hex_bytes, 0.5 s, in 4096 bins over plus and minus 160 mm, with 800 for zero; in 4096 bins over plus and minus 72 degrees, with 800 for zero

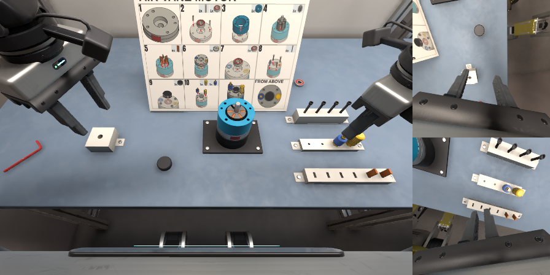R 281 285 200, 0 100 0, 87 0 49, 13. L -199 245 203, 0 100 0, -36 0 -93, 50. Base. Head 0 57. Camera 437, 0 84 54, 100 0 0

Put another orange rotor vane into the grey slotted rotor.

563A838778017FAA1AE248008008008008008008B6800800800800800
